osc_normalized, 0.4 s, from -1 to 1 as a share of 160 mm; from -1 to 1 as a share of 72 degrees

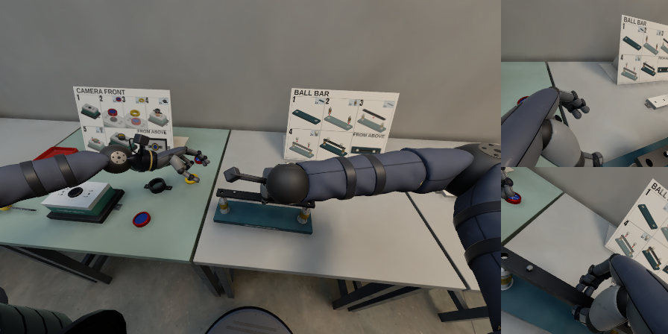R 441 14 126, 1 12 -99, 100 0 1, 18, tips 15 29 124, 23 62 126, 6 62 125, -10 43 56, -22 42 51. L 505 231 136, -3 -76 -65, -100 5 0, 61, tips 15 -9 124, 24 -85 125, 6 -84 125, -10 -40 66, -21 -39 60. Camera 131 12 556, 70 10 -71, 14 -99 0

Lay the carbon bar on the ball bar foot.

[0.001, 0.000, -0.072, 0.002, 0.001, 0.000, 0.93, 0.000, 0.000, 0.000, 0.000, 0.000, 0.000, 0.000, 0.000, 0.000, 0.000, 0.000, 0.000, 0.000, 0.000, 0.000, 0.000, 0.000, 0.000, 0.000, 0.000, 0.000, -0.27, 0.000, 0.000, 0.000, 0.000, 0.000, 0.000, 0.000, 0.000, 0.000, 0.000, 0.000, 0.000, 0.000, 0.000, 0.000]
